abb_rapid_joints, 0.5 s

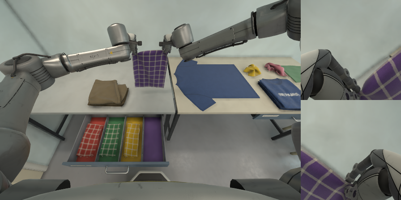R joints 104 47 -119 97 31 -39 111, 804 -96 1186, 31 6 -95, 94 11 32, 0, tips 19 53 131, 27 66 137, 6 56 137, -11 51 132. L joints 72 44 -68 97 30 -64 74, 805 97 1188, 31 -6 -95, -94 8 -32, 0, tips 17 -40 135, 25 -55 136, 6 -53 136, -11 -52 131. Torso joints 860. Base. Head 0 52. Camera 134 0 1551, 62 0 -79, 0 -100 0
T_ROB_R: MoveAbsJ [103.9,47.3,-118.7,97.0,30.8,-39.1,110.8], vmax, fine, tool0;
T_ROB_R: g_MoveTo 0.0;
T_ROB_R: Set_thumb [19.3,53.2,130.9];
T_ROB_R: Set_index [26.8,66.3,136.7];
T_ROB_R: Set_middle [5.7,55.8,137.4];
T_ROB_R: Set_ring [-11.2,51.3,131.7];
T_ROB_L: MoveAbsJ [71.6,44.1,-68.2,96.5,30.2,-63.9,74.1], vmax, fine, tool0;
T_ROB_L: g_MoveTo 0.0;
T_ROB_L: Set_thumb [16.8,-40.5,135.0];
T_ROB_L: Set_index [25.0,-54.7,135.9];
T_ROB_L: Set_middle [6.1,-53.1,135.8];
T_ROB_L: Set_ring [-11.2,-51.6,131.4];
Set_torso [859.7];
Set_base [0.0,0.0,0.0];
Set_head [-0.1,51.6];

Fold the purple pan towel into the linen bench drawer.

T_ROB_R: MoveAbsJ [97.3,41.6,-116.5,81.1,24.2,-33.3,112.7], vmax, fine, tool0;
T_ROB_R: Set_thumb [19.5,61.1,127.4];
T_ROB_R: Set_index [25.5,60.9,135.4];
T_ROB_R: Set_middle [5.6,47.0,133.0];
T_ROB_L: MoveAbsJ [70.8,37.8,-68.8,80.4,23.4,-52.5,72.8], vmax, fine, tool0;
T_ROB_L: Set_thumb [18.7,-61.9,127.0];
T_ROB_L: Set_index [21.6,-42.0,130.7];
T_ROB_L: Set_middle [5.7,-46.3,132.2];
T_ROB_L: Set_ring [-11.2,-52.3,131.4];
Set_base [0.1,-0.2,0.0];
